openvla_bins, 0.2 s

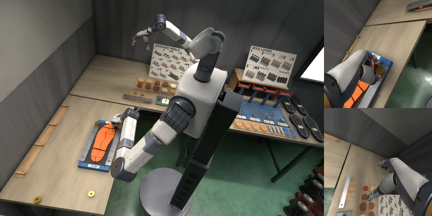R -141 -406 1329, -16 72 68, -89 -41 22, 96, tips 15 -12 123, 21 106 124, 4 106 125, -13 107 122, -28 104 102. L -277 121 1299, -16 72 68, 78 51 -36, 13, tips 9 -27 124, 22 -65 125, 7 -45 70, -10 -41 62, -22 -41 55. Camera 1066, 16 -72 -68

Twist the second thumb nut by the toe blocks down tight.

128 128 128 128 128 128 255 128 128 128 128 128 128 128 128 128 128 128 128 128 128 128 128 128 128 128 128 128 0 127 126 129 130 129 128 128 128 128 128 128 128 128 128 128
